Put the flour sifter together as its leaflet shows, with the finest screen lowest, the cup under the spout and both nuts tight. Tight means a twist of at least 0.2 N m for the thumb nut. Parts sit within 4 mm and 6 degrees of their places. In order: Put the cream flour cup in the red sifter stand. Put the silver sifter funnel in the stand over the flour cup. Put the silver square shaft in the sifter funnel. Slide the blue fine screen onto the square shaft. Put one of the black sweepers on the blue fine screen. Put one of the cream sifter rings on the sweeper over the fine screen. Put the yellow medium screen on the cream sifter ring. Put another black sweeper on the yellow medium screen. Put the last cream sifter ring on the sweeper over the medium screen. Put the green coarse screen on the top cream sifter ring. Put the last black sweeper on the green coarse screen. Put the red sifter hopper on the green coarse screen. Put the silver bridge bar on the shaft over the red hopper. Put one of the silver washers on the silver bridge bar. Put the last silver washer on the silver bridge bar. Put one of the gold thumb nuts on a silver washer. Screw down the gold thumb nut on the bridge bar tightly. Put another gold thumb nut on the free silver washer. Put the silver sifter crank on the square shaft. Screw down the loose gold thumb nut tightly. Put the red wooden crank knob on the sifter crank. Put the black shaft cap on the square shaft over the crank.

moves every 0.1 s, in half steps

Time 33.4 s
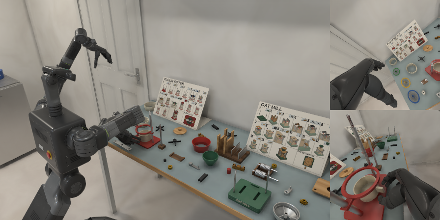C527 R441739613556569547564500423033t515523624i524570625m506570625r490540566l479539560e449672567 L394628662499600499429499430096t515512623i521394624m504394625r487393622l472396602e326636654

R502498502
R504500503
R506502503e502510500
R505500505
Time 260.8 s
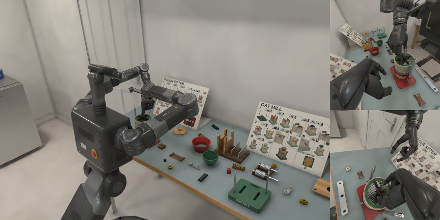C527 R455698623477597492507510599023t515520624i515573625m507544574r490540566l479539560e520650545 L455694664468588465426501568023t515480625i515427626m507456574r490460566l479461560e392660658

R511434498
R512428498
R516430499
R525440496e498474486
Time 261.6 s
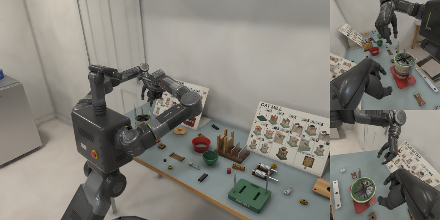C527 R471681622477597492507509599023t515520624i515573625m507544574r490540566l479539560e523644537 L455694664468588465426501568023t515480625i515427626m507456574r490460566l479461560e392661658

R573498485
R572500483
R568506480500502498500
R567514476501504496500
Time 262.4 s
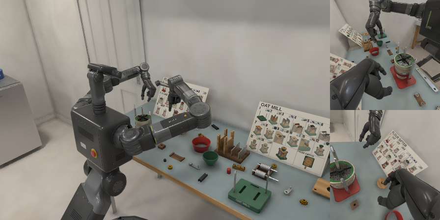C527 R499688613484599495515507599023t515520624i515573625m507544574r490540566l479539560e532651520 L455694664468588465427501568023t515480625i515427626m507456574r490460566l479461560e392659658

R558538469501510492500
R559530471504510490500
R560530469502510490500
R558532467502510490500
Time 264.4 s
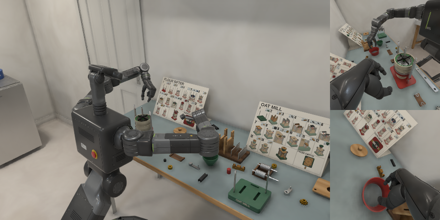C527 R541728593501600500534500594023t515520624i515573625m507544574r490540566l479539560e536670492 L455694664468588465426500568023t515480625i515427626m507456574r490460566l479461560e392661658

R498498500
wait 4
R498496502
hold
hold
hold
Rt500498500i499503500m500500501
Rt499485502i500518499m499504513r500501505l500500501
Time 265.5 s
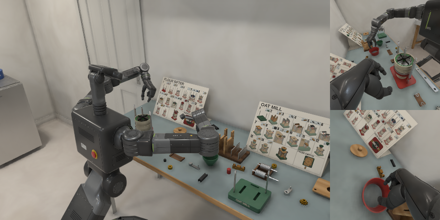C527 R541727594501600500534500594023t515520624i515574625m507544574r490540566l479539560e537670492 L455694664468588465427500568023t515480625i515427626m507456574r490460566l479461560e392661658

Rt499466498i502537493m497527535r498510529l500500515
Rt499454488i505545486m497565538r495545548l496520540
Rt500461483i506538483m498579521r494581535l492562539
Rt498474484i504523487m500558502r499580510l488583510
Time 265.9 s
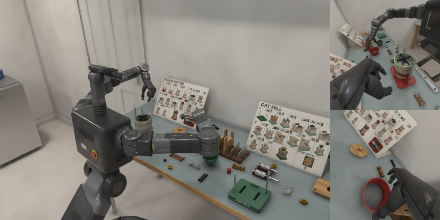C527 R541727594501600500534500594096t514476617i519619614m503600617r485579615l476557600e537670492 L455694664468588465427500568023t515480625i515427626m507456574r490460566l479461560e392661658

Rt501489491m501527494r502546494l493564488
Rm501511495r503517492l499529483
Rt502498497r501507496l502508492
R498500498t500504504i500495505m500497504r501498503l503500501
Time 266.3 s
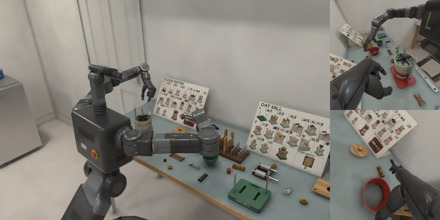C527 R541727594501600500534500594096t515465607i521630607m504629609r487628606l469622587e537670492 L455694664468588465426500568023t515480625i515427626m507456574r490460566l479461560e392661658

R498506498m500495504r500497504
R498512498i500494505m500495505r500495504
R498516500t500502501i500498501m500499500
R498522500500502498500t500503502i500497502m500498501
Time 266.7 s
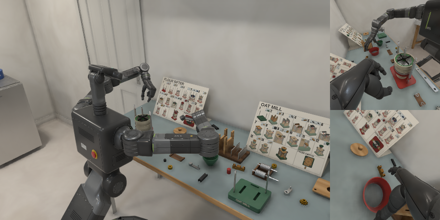C527 R541730594501600500534499594096t515469612i521624612m504625614r487624610l471620590e537671492 L455694664468588465426500568023t515480625i515427626m507456574r490460566l479461560e392661658

R498528498t500501501i500499501m500499501
R498530498t500501500i500497501m500498501
R500528498i501500500m500500501
R498526498t501500500i500501500
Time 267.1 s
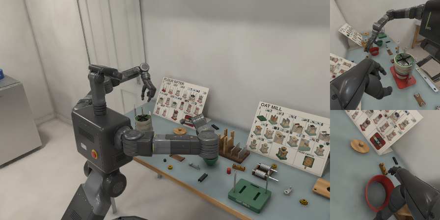C527 R541736594501600500534499594096t515470612i521621613m504623614r487624610l471620590e537673493 L455694664468588465426500568023t515480625i515427626m507456574r490460566l479461560e392661658

R498520500t500499500
R498514500t500499500
R498508500t499500500m500500499
Rt500501500
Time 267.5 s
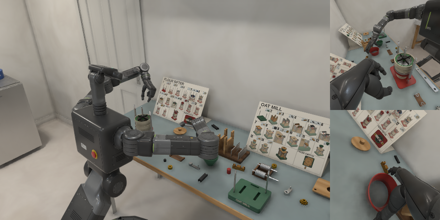C527 R541740594501600500534499594096t515470612i521623613m504623615r487624610l471620590e536675493 L455694664468588465427500568023t515480625i515427626m507456574r490460566l479461560e392661658

R500500498
hold
hold
Rt500499500
Rt500500501i500494504m500498502r500498502l500498502
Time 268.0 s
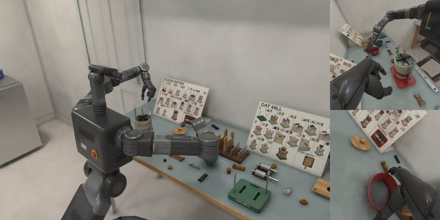C527 R541740594501600500534499594096t515470613i521623613m504624614r487624610l471620590e536675493 L455694664468588465426500568023t515480625i515427626m507456574r490460566l479461560e392661658

Rt500503502i500492505m500495504r500495504l501497503
Rt500504503l501497503
Rt500504503i500494504m500495504r500495504l500497503
Ri500495503m500495503r500495504l500496504
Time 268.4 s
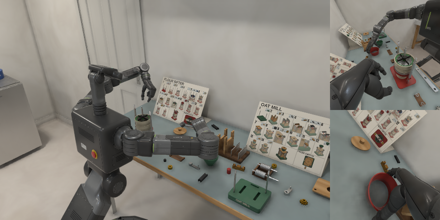C527 R541740594501600500534499594096t515474616i521614619m504618619r487618615l472616593e536675493 L455694664468588465426500568023t515480625i515427626m507456574r490460566l479461560e392661658

Rt500502501i500495503m500495503r500495504l500496504
Rt500503501i500494503m500495503r500494504l500495504
Rt500504502i500495503m500495503r500493504l500495504
Rt500505503i500501500m500495503r500493503l500496503
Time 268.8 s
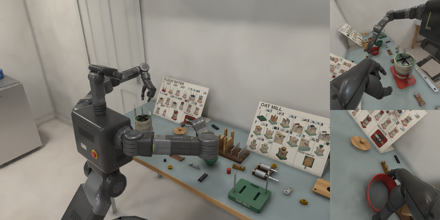C527 R541740594501600500534499594096t515478618i521610622m504612622r488611620l472610598e536675493 L455694664468588465426500568023t515480625i515427626m507456574r490460566l479461560e392661658

Rm500495503r500493502l500496503
Rt501499500m500495503r500493501l500494504
Rm500495502l500494504
R498498500i500499500m500495501r500494500
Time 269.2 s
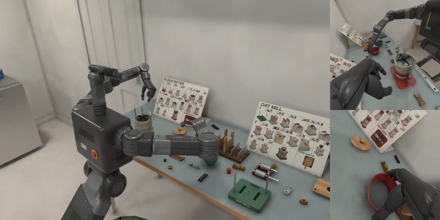C527 R541740594501600500534499594096t515478618i521612621m504605626r488603622l472603603e536675493 L455694664468588465426500568023t515480625i515427626m507456574r490460566l479461560e392661658

Rt500499499m500495500r500495500l501497502
Rm500496500r500495500l501496502
Rm500496500r500494500
R498494500t500507503i500498501m499500500r500503500l499500500
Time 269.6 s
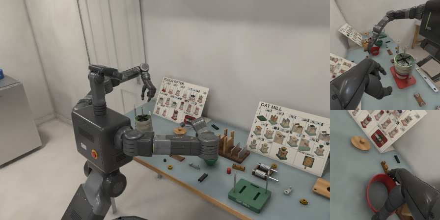C527 R541740594501600500534499594096t516477617i521611621m504601625r488597621l473599605e536675493 L455694664468588465427500568023t515480625i515427626m507456574r490460566l479461560e392661658

R498488500t500513505i500495502m500499500l500502499
R498480500t499519506i500492503m500497501
R498472498i500491503m501492501r500497501
R498464498r500494501
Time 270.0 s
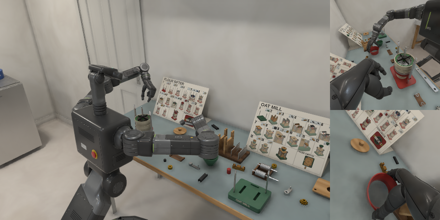C527 R541736594501600500535499594096t516484621i521611622m504605625r487602621l472601604e537674493 L455694664468588465427500568023t515480625i515427626m507456574r490460566l479461560e392661658

R498460498
R498462498t498512502i499489503
R498468500t497511502r501496501
R498474500e500484500
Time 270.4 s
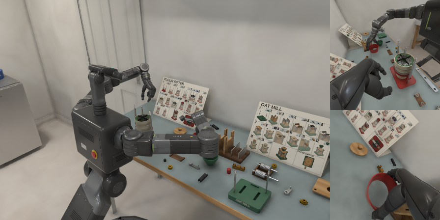C527 R541729594501600500535499594096t517484621i521610621m504605625r487602621l472601604e537671492 L455694664468588465426500568023t515480625i515427626m507456574r490460566l479461560e392661658

R498482500
R498490500t496511502m501490501r500494501
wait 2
Rt496510502r501495501
R498496498
hold
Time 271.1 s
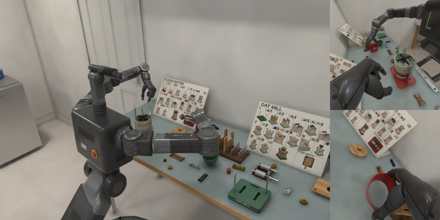C527 R541728594501600500534499594096t516484621i521610622m504605625r488601621l472601604e536670492 L455694664468588465427500568023t515480625i515427626m507456574r490460566l479461560e392660658

hold
R494488501
R489478504t496509502
R481466507
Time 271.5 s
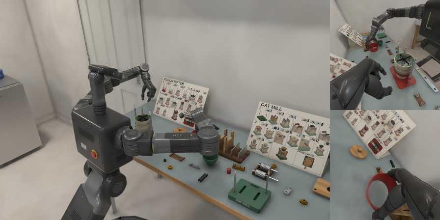C527 R540725594501600500535499594096t515483621i521609622m504604625r488601622l472601604e537669492 L456694664468588465427500568023t515480625i515427626m507456574r490460566l479461560e392660658

R472456510
R466444513
R463438514
R461434514
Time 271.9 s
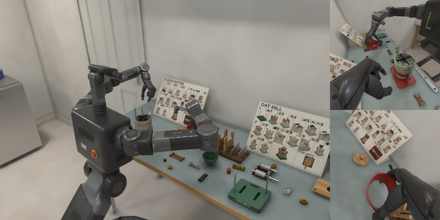C527 R533714597502600501535499594096t515483621i521609622m504604625r488601622l472601604e537665495 L455694664468588465427500568023t515480625i515427626m507456574r490460566l479461560e392660658

R461434514
R463434514
R461434514
R461436514t498510502i500490503m501490501e496464524
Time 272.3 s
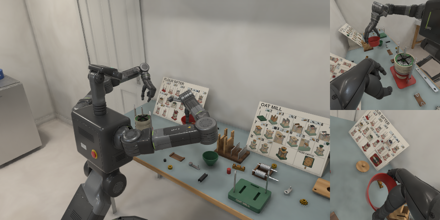C527 R525700600502600500535499594096t515483621i521609622m504604625r488601622l472601604e536659500 L455694664468588465426500568023t515480625i515427626m507456574r490460566l479461560e392660658

R463436514
R464434512
R463434514
R457440513
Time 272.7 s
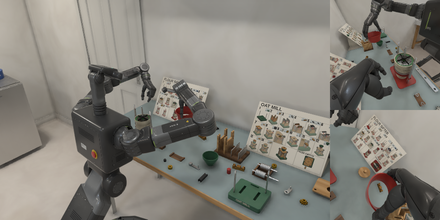C527 R518688603502600500535499594096t515483621i521609622m504604625r488601622l472601604e535652505 L455694664468588465427500568023t515480625i515427626m507456574r490460566l479461560e392661658

R453448515
R445458514500500502500
R439462515
R437464516498500502500
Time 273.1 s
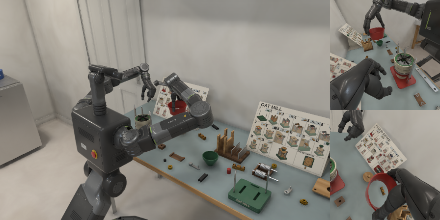C527 R506679606501600500535500594096t515483621i521609622m504604625r488601622l472601604e532646512 L455694664468588465427500568023t515480625i515427626m507456574r490460566l479461560e392661658

R437464516498500502500e479462541
R435464516t499510502i498490503r500495501
R435464514500500502500
R433468516
